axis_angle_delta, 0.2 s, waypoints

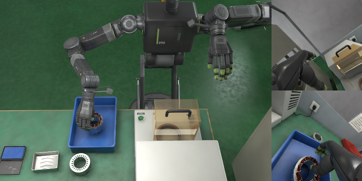R 509 -422 53, 7 -1 -100, 97 -23 7, 43, tips 15 18 124, 20 76 125, 5 75 126, -12 74 121, -28 75 110. L 507 110 426, 42 0 -91, -91 0 -42, 96, tips 15 12 123, 21 -104 125, 4 -106 125, -13 -107 121, -28 -104 103. Camera 1212 -212 1178, -63 1 -78, 1 100 1

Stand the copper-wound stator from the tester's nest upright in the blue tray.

right position: -1.6 0.3 4.2; rotation: -0.24 -0.97 0.01 2.8; gripper: 4.3; thumb: 0.0 0.0 -0.1; index: 0.1 0.0 0.0; middle: -0.1 0.1 0.0; ring: 0.0 0.3 0.0; little: 0.0 0.3 0.0
left position: 0.1 0.0 0.0; rotation: -0.95 0.29 0.10 0.1; thumb: 0.0 0.0 0.0; index: 0.0 -0.2 0.0; middle: 0.0 0.0 0.0; ring: 0.0 0.0 0.0; little: 0.0 -0.1 -0.1
